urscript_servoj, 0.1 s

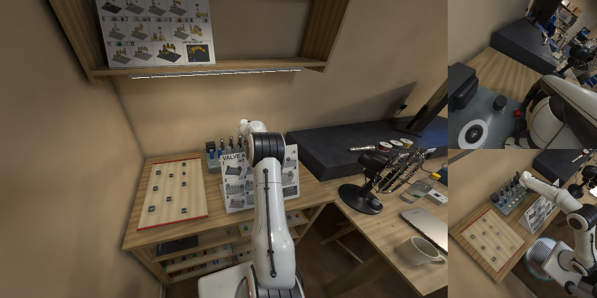R joints 15 43 73 -60 76 85, 703 -304 875, 8 2 -100, -22 -97 -4, 16, tips 18 40 154, 24 92 156, 9 62 105, -14 57 94, -30 55 84. Torso joints 465. Base. Camera 23 132 1545, 77 -21 -61, -27 -96 0
servoj([0.2699, 0.7546, 1.2754, -1.0499, 1.3204, 1.4898])
rq_move(225)
set_thumb([0.018, 0.040, 0.154])
set_index([0.024, 0.092, 0.156])
set_middle([0.009, 0.062, 0.105])
set_ring([-0.014, 0.057, 0.094])
set_little([-0.030, 0.055, 0.084])
set_torso([0.465])
set_base([0.000, 0.000, 0.0000])

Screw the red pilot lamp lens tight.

servoj([0.2548, 0.8498, 1.1162, -1.0930, 1.5350, 1.5182])
rq_move(221)
set_thumb([0.030, 0.038, 0.155])
set_ring([-0.014, 0.057, 0.093])
set_base([0.000, 0.000, 0.0003])
